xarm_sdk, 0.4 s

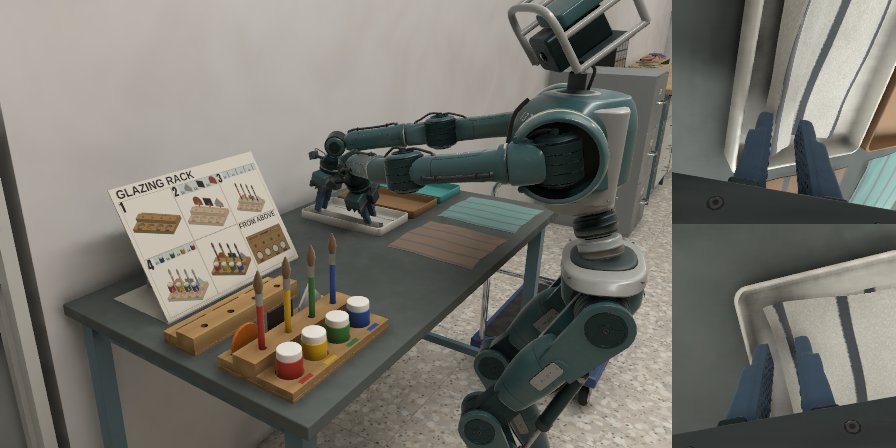R 706 -181 45, 27 -7 -96, -26 -97 0, 19. L 534 -131 48, -9 -50 -86, -22 -84 50, 19. Base. Camera 50 1388 614, 34 -87 -35, -93 -36 -1
right.set_servo_cartesian([706.4, -181.0, 44.7, -179.7, -16.1, -15.2])
right.set_gripper_position(149)
left.set_servo_cartesian([534.2, -130.7, 48.4, 149.9, -2.2, -13.7])
left.set_gripper_position(148)
base.move(0.0, 0.0, 0.0)

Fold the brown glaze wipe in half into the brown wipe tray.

right.set_servo_cartesian([703.3, -172.1, 72.2, -179.2, -17.2, -15.3])
right.set_gripper_position(180)
left.set_servo_cartesian([530.3, -121.3, 75.8, 151.3, -4.2, -12.7])
left.set_gripper_position(179)
base.move(0.0, 0.2, 0.0)
